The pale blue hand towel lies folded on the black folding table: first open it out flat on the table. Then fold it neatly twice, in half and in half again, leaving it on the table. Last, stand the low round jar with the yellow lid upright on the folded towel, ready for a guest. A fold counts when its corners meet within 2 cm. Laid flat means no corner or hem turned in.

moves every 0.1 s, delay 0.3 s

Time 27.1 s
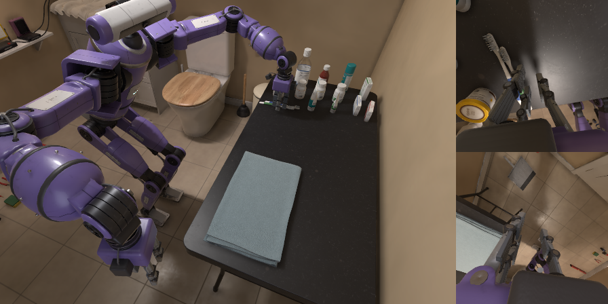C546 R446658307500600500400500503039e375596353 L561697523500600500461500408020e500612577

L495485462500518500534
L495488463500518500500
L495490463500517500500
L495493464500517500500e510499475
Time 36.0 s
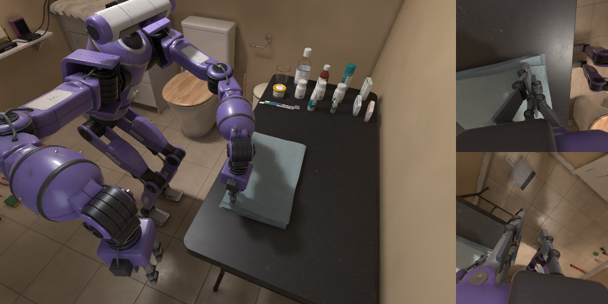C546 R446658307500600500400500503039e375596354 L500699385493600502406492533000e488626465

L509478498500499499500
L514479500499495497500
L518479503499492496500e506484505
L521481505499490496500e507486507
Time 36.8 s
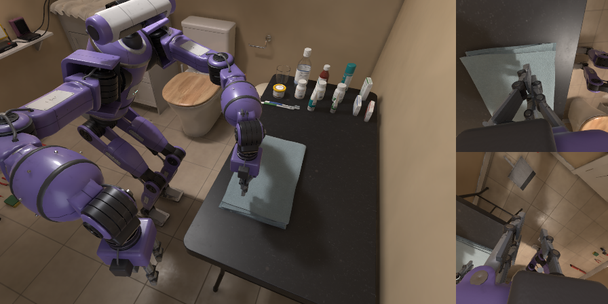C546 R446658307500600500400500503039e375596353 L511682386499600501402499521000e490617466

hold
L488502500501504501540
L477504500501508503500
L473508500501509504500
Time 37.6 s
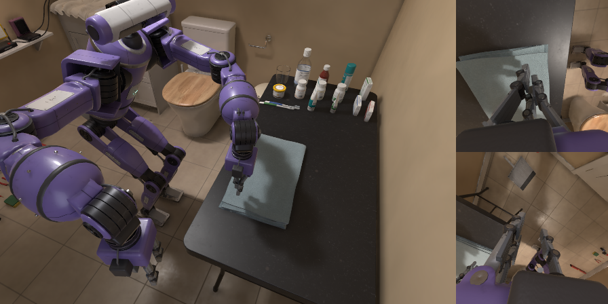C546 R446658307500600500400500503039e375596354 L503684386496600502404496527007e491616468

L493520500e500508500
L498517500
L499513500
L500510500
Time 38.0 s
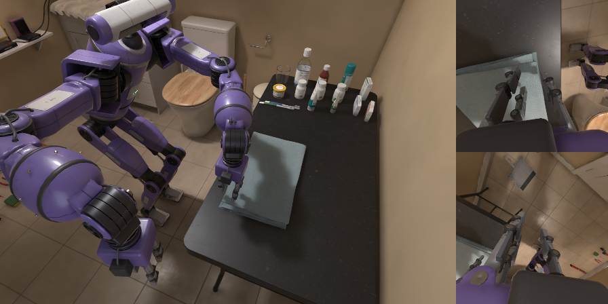C546 R446658307500600500400500503039e375596354 L496692386494600502406494534040e491621468

L500508500500500500492
L502505499
L504502499500500500484
L504501499
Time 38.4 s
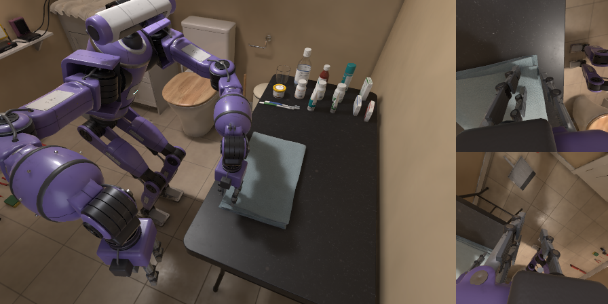C546 R446658307500600500400500503039e375596354 L496697386494600503406494534040e490624468

L504501498500500500476
L504501498
L504501499500500500492
L504502499
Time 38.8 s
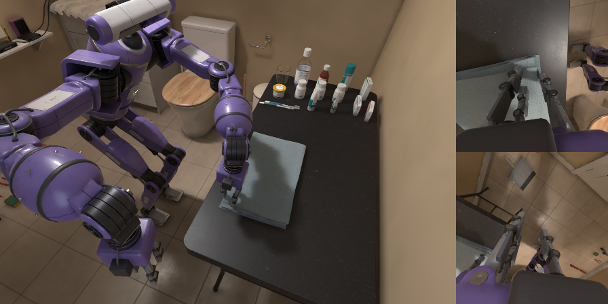C546 R446658307500600500400500503039e375596354 L497698386494600503406494534023e490625467

L504502498
L504502498500500500495
L504502499
L502502499
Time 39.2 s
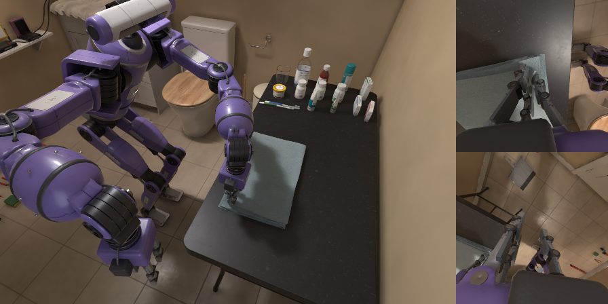C546 R446658307500600500400500503039e375596354 L499699385494600503406493534007e489625466

hold
hold
L501499500
L502492500
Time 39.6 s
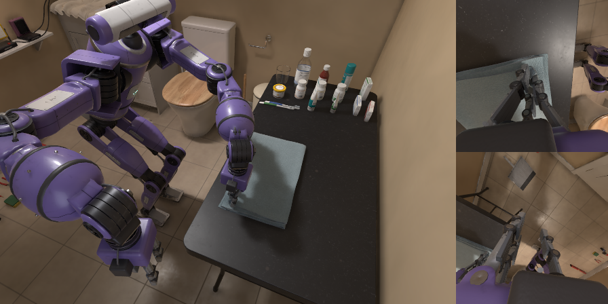C546 R446658307500600500400500503039e375596354 L500699384494600503406493534001e487626465

L504484499
L506479498
L509478498500499500500
L514478500500495499500
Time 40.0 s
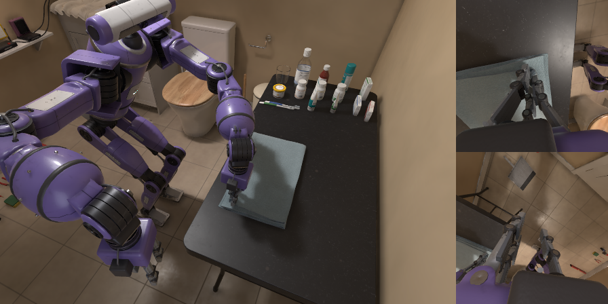C546 R446658307500600500400500503039e375596354 L501697384494600503406493534000e488625465

L518478502499492497500
L521481505499490496500e507485507
L521486505499489496500
L514492503499492497500
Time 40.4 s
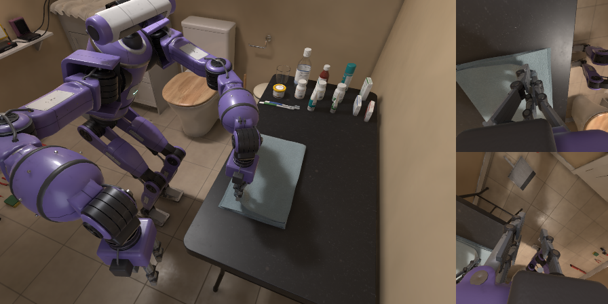C546 R446658307500600500400500503039e375596354 L506687384495600502404495529000e487620464

hold
hold
hold
L502501501498494497500
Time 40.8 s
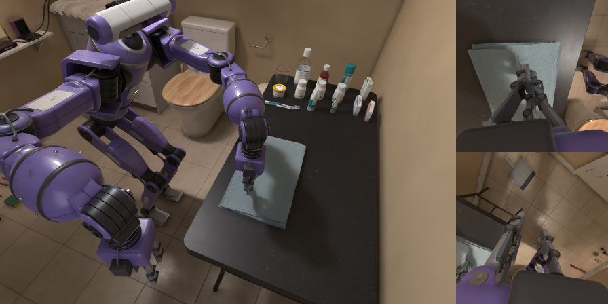C546 R446658307500600500400500503039e375596354 L513682386500600500401500517000e490616467

L503501502495487495500
L505503504494485495500
L508505505494485496500
L514510506495487497500
L520515507496490497500
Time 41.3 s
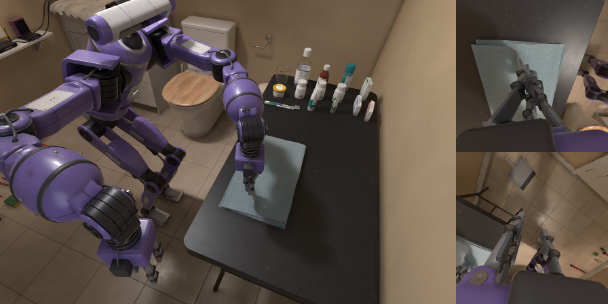C546 R446658307500600500400500503039e375596353 L514682386504600497400504507000e493615471

L520518506497494498500
L516518504e502508502
L514517503e499507498
L513515502500500500516
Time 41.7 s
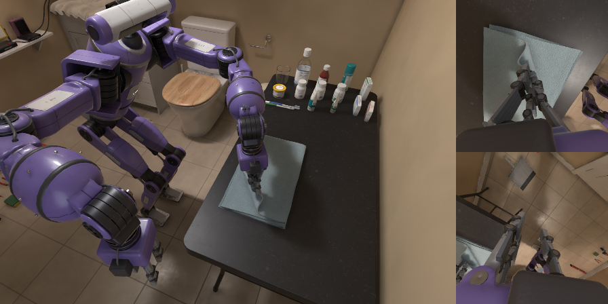C546 R446658307500600500400500503039e375596354 L520686389511599490401510487000e498617477

L511508502
L510500501500500500532
L509495501
L508495501500500499540
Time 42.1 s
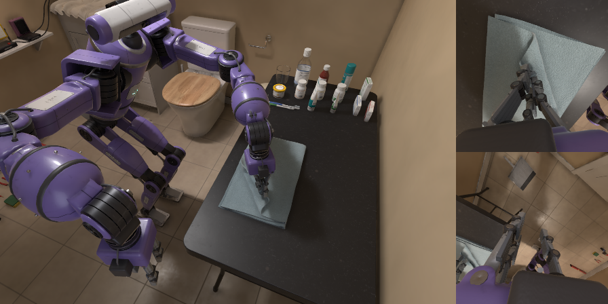C546 R446658307500600500400500503039e375596354 L526694390512599490402510485000e498621477

L507494501500500499531
L506490501
L502476500500501500500
L495466499501503501500
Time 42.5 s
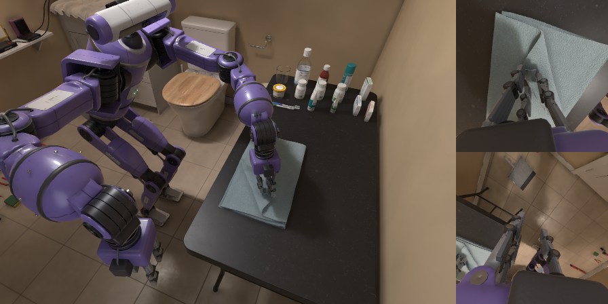C546 R446658307500600500400500503039e375596354 L530693391512599490402510485029e498621477

L480476498502507503500
L466494497504512504500e498495497
L460505497505515505500e496498494
L459506496505516505500
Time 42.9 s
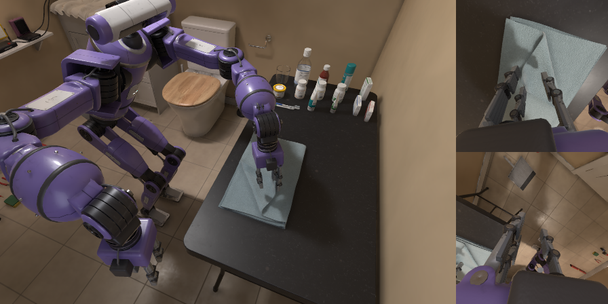C546 R446658307500600500400500503039e375596354 L531683391512599490401510487042e498616477

L459505496504516505500
L459507497505515506500
L459508496505515506500
L463508496504514505500
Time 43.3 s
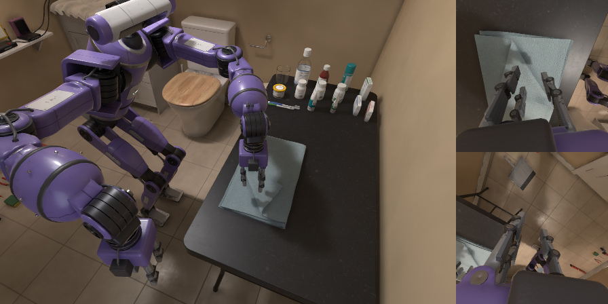C546 R446658307500600500400500503039e375596353 L515683389503600495400504508042e497615475

L477505498502509503500
hold
hold
hold
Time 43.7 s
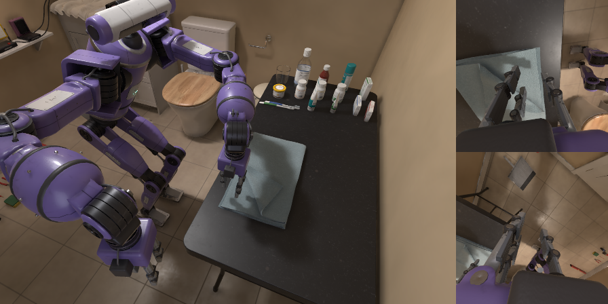C546 R446658307500600500400500503039e375596354 L497686388495600501405495531042e493618471

L497516489501501501496
L495530480501502501500
L495529485500502500500e482514482
L499518495
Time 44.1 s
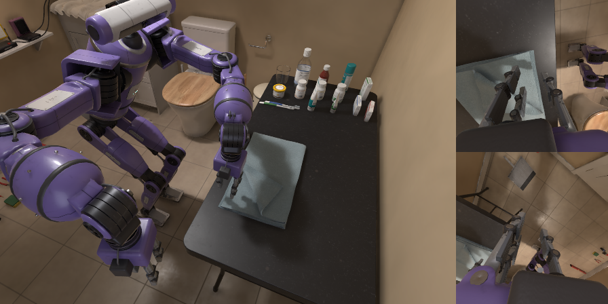C546 R446658307500600500400500503039e375596354 L495686388494600502406494534042e493618470

L501511500
L500508500500500500493
L502505499500500500500
L504503499500500500491
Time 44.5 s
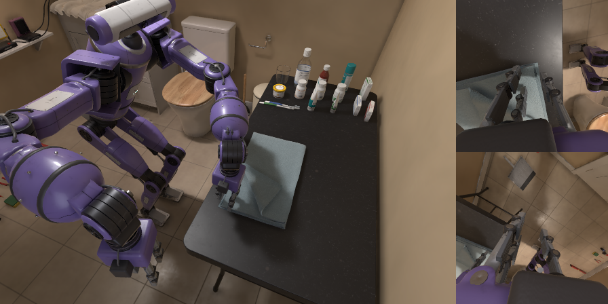C546 R446658307500600500400500503039e375596354 L494697382493600503407493536038e486624463

L504501499
L503501498500500500490
L504501498
L504502498500500500493
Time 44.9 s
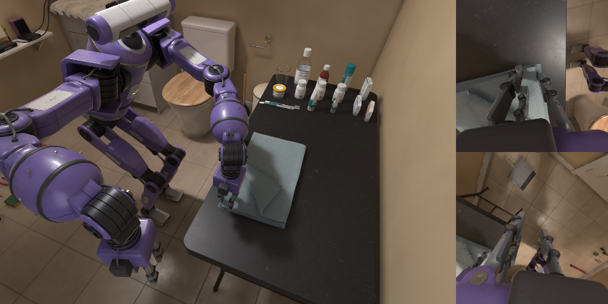C546 R446658307500600500400500503039e375596354 L494700382493600503407493536024e485626462

L504502498
L503502498500500500495
L504502499
L504502499
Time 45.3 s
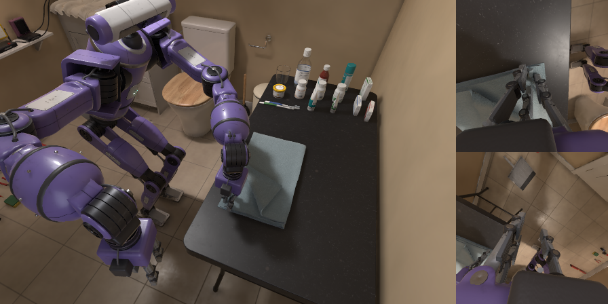C546 R446658307500600500400500503039e375596354 L496700381493600503407493536008e483626461

hold
L501502499
hold
L501500500
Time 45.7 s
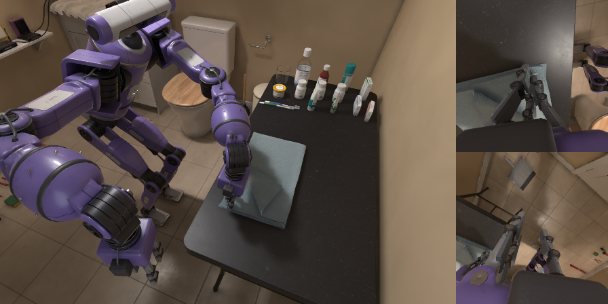C546 R446658307500600500400500503039e375596354 L498700381493600503407492536000e482627460

L501490502
L502479504
L503474505
L503474506
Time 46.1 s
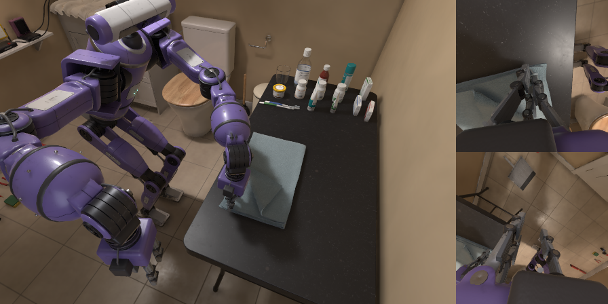C546 R446658307500600500400500503039e375596354 L498700380493600503407492536000e481627459

L502474505
L502476504e506483507
L501485503
hold
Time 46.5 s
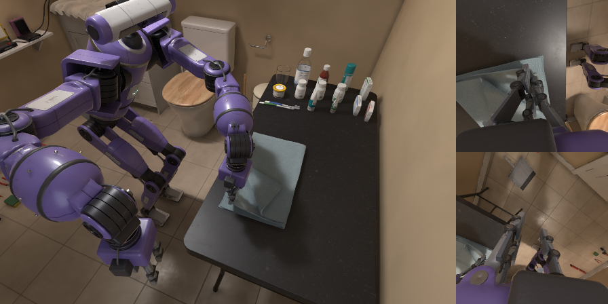C546 R446658307500600500400500503039e375596354 L499690383494600503407493536000e486621463

hold
hold
hold
hold
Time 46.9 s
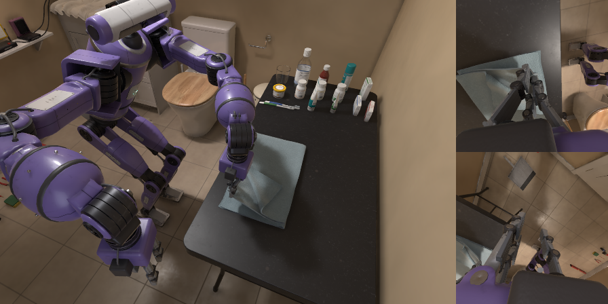C546 R446658307500600500400500503039e375596353 L499683384493600503407493536000e488616465

hold
L504480508499493499500
L507459516499485498500
L509450520500482498500
L508453520500482498500e514471522
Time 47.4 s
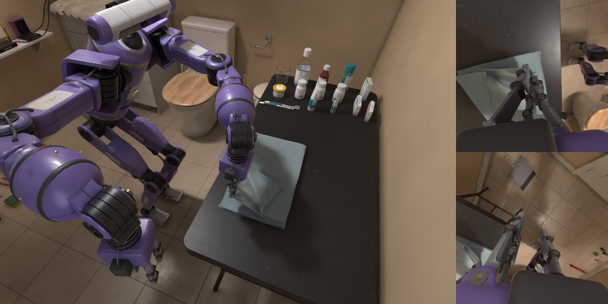C546 R446658307500600500400500503039e375596354 L499683384493600503406493534000e488617465

L508455519500483498500e511469521
L509458520501483499500
L509460520500482499500
L509463521500482499500
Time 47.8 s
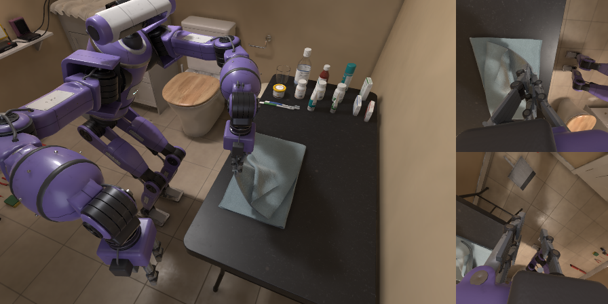C546 R446658307500600500400500503039e375597354 L503662393497600500400497508000e496605475

L509466520501482499500
L509471520501482500500
R500500501 L509475521501483500500e504484518
R501501502 L509476522501483500500e503483519
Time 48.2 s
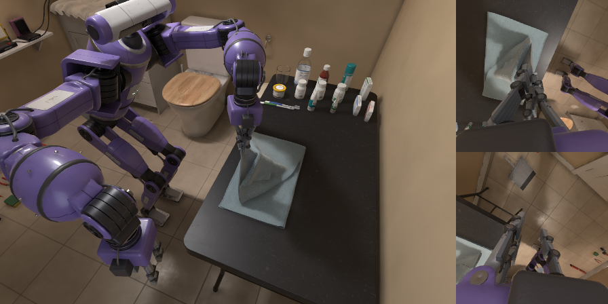C546 R446658307500600500400500503039e375596353 L507644402499600499402499481000e500595484

R503502504 L509477522500482500500
R503502506 L509478521500482500500
R505503507 L509479521501483501500
R505504508 L510480522501483501500
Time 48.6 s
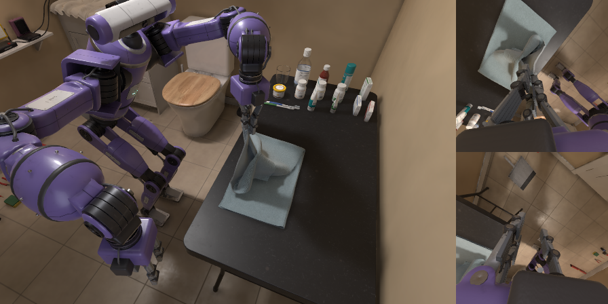C546 R446658308500600500400500503039e375596354 L511633411500600499411500455000e502587493

R506505511 L510482522500482500500
R507504512 L509483522500482500500
R508505513 L509483523501483500500e500489518
R508506514 L510484523501483500500e500490518
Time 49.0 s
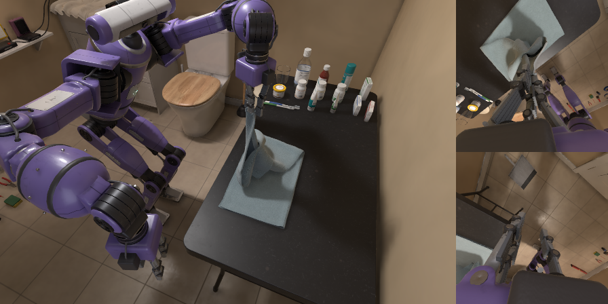C546 R448660311500600500400500503039e375596354 L515624421500600499426499433000e503583501

R509506515 L510486522500482501500e501493519
R510506515 L510488523500482501500e500491519
R510506516 L510490523501483500500e500494519
R510506517 L509491523501483500500e501496518
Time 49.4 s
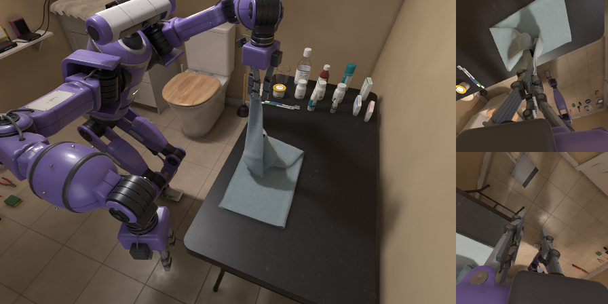C546 R452662317500600500400500503039e375597353 L520617431500600500447499415000e504578510

R511506518 L510492523500482500500e501496518
R513507520500501500500 L510494523500482500500e500496520
R517507526500503501500 L510495524501483500500
R522507532501505501500 L510494524501483500500
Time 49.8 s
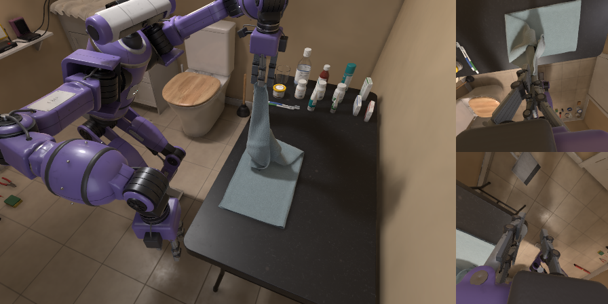C546 R456665325500600500400500503039e377597353 L524613441500600500472499404000e504576519

R525508537501507501500 L510496524500483501500
R528508540501508502500 L510496523500483501500
R529508542500509502500 L510497523501484500500
R529509542500510502500e532502501 L510497522501484500500
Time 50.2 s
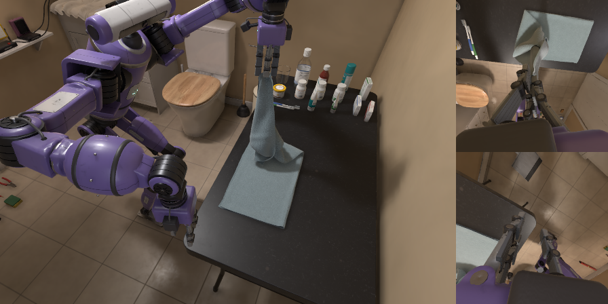C546 R465668337499600500400499509039e382598352 L528610452500600500499500400000e504574527

R528509542501510502500 L509497522500484500500
R528508542501509501500 L509497522500484500500e496497518
R525510539501508501500 L509498523500483500500
R521511534501507501503 L510498522500483500500
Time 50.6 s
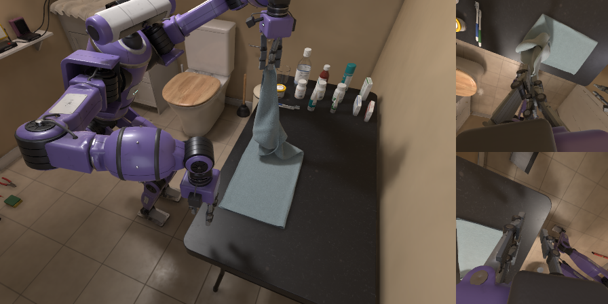C546 R477672356496600501403496524039e394600352 L533609462499600500525500403000e504574535

R516511528500504501500 L510498522501483500500
R512510522500502500500 L509499521501482500500
R508510518 L508500521500482500500
R506510516 L508501520500483500500
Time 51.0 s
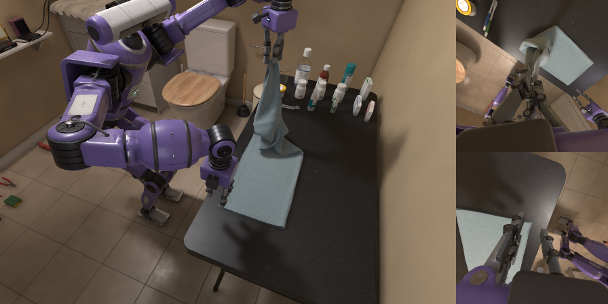C546 R488677372493600502407493535039e409602354 L537608472499600499549500413000e503574543

R505511514 L508502519500483500500
R505512512 L508502519501482500500e496499513
R504511510 L508502518501482500500e495498512
R504511509 L507502517500483500500
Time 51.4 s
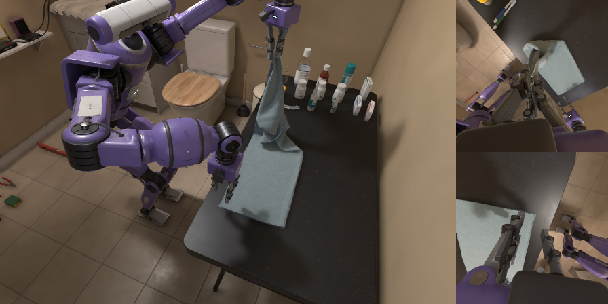C546 R491681380494600502407493536042e415605355 L541608481499600500571500429000e502575550

R502512506 L507504518500483500500
R502511504 L507504516500484500500
R501507502 L504503509500490500500
hold
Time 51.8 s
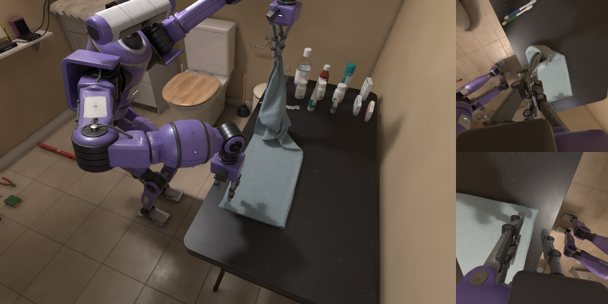C546 R493686385494600502407493536042e419607356 L544610489499600500587500451000e500575555

hold
hold
hold
hold
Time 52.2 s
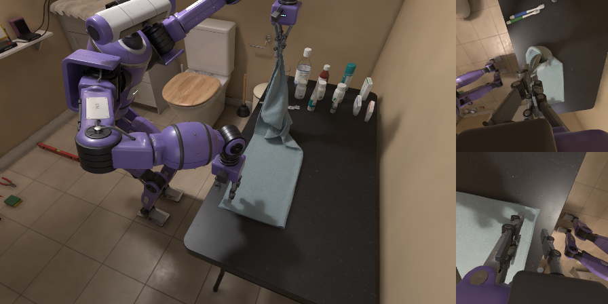C546 R493689385494600502407493536042e420608357 L546611493499600499593500462000e499576558

hold
hold
hold
hold
